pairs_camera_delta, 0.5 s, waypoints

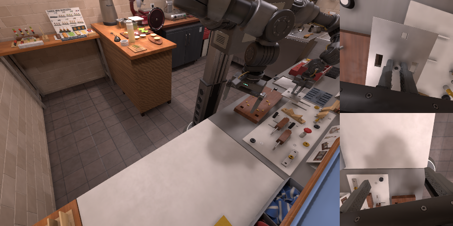R 289 -41 597, 0 71 71, -75 -47 47, 110. L 914 -147 1034, -1 71 70, 62 56 -56, 16. Base. Camera 1580, 0 -70 -71

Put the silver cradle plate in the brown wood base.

R: position x=+0 y=+0 z=+0 | L: position x=-121 y=-48 z=+34 rotation rx=+0.0 ry=-1.8 rz=-1.4 grip=-15 | base forward=+0 left=+0 turn_left=+0.0
